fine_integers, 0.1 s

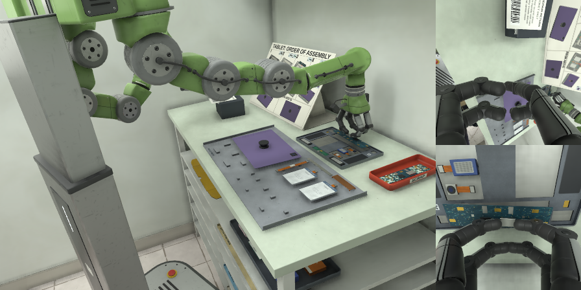R 684 -406 22, 5 -3 -100, 39 92 -1, 15, tips 20 -16 132, 18 15 131, -18 5 129, -18 -5 129. L 470 131 179, 35 -34 -87, 75 -45 48, 0, tips 0 0 147, 18 -11 108, -18 -11 108, -18 11 109. Base. Camera -306 -848 540, 58 68 -45, 72 -68 -12
68412,-40592,2155,6149,30228,-258,1529,1969,-1599,13190,1842,1529,13133,-1842,532,12893,-1842,-487,12903,47048,13098,17883,23239,12667,1977,0,-8,-31,14710,1842,-1109,10846,-1842,-1104,10824,-1842,1099,10857,0,0,0

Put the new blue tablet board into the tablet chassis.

68518,-40507,1521,6145,30156,-276,50,1823,-27,12123,1742,-681,11729,-1842,-1120,11735,-1842,1177,11746,47049,13104,17874,23245,12669,1971,0,-16,-32,14710,1842,-1150,10844,-1842,-1081,10785,-1842,1112,10882,9,-2,-1
